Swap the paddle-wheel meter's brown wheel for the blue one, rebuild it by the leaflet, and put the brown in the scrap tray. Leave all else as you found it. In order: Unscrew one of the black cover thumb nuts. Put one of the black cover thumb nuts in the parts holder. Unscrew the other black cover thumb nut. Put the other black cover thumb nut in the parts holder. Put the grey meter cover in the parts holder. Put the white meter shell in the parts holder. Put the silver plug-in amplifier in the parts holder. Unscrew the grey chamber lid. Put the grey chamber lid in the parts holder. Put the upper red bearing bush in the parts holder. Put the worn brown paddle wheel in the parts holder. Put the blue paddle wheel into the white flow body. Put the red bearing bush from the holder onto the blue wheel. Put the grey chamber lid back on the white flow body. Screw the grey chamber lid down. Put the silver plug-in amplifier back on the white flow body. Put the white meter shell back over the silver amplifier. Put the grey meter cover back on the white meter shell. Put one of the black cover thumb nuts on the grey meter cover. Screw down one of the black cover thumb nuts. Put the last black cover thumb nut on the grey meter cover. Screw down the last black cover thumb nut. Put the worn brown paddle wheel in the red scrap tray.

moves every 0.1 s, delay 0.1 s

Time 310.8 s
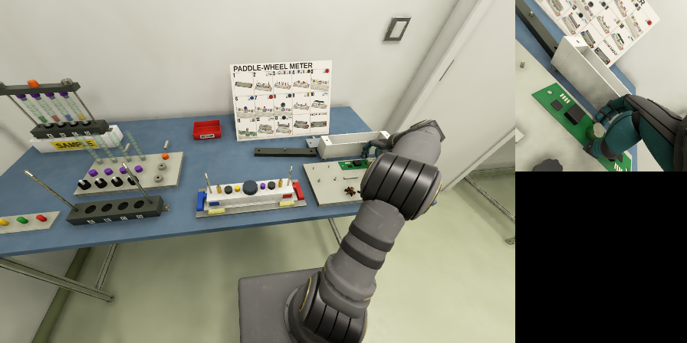C547 R603622377500600500490500600036t513515604i520564605m505564605e555559297 E493547

hold
Rt500505500i500495500m500495500
hold
Rm500495500
Rt500504500i500495500m500495500
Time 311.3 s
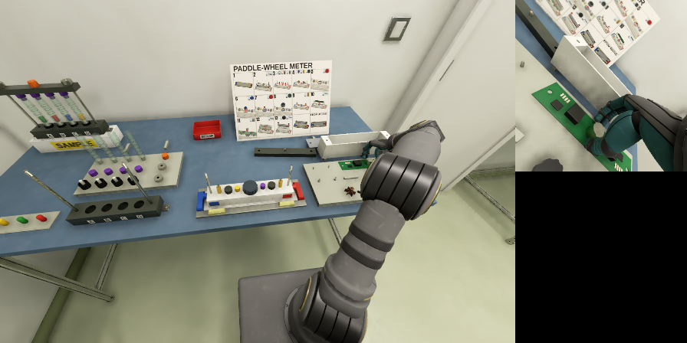C547 R603622377500600500490500600028t513519604i520559605m505559605e555559297 E493547

Rt500503500i500496500m500495500
Rt500503500i500496500m500495500
Rt500504500i500495500m500495500
Rt500504500m500495500
